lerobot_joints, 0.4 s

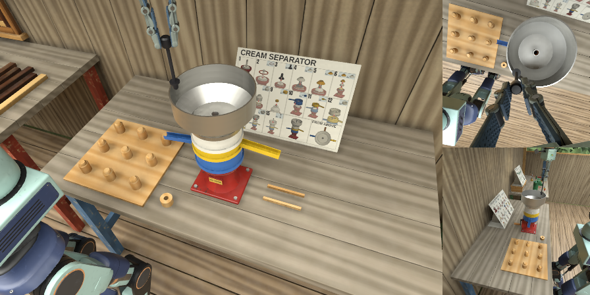R joints 51 11 10 83 -2 86 -71, 360 -307 528, 0 1 -100, 49 -87 -1, 21. Torso joints 408. Base. Camera -126 -649 815, 61 30 -73, 38 -92 -7
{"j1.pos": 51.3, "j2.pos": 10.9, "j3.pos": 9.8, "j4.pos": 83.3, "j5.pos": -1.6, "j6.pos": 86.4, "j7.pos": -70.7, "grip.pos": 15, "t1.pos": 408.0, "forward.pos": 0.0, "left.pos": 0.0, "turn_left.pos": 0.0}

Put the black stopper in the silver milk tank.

{"j1.pos": 51.3, "j2.pos": 24.6, "j3.pos": 12.4, "j4.pos": 68.4, "j5.pos": -4.8, "j6.pos": 87.6, "j7.pos": -69.3, "grip.pos": 8, "t1.pos": 408.1, "forward.pos": 0.1, "left.pos": -0.1, "turn_left.pos": 0.0}
